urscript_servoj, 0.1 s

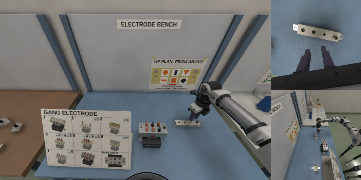R joints 75 92 -88 100 -87 93 -13, 706 -212 113, -1 0 -100, 63 -77 -1, 29. Torso joints 685. Base. Camera 252 23 628, 75 21 -63, 27 -96 0
servoj([1.3022, 1.6137, -1.5282, 1.7517, -1.5161, 1.6152, -0.2336])
rq_move(189)
set_torso([0.685])
set_base([0.000, 0.000, 0.0000])

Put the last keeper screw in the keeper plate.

servoj([1.2684, 1.5945, -1.5536, 1.6163, -1.5496, 1.5924, -0.4933])
set_base([0.000, 0.000, 0.0001])
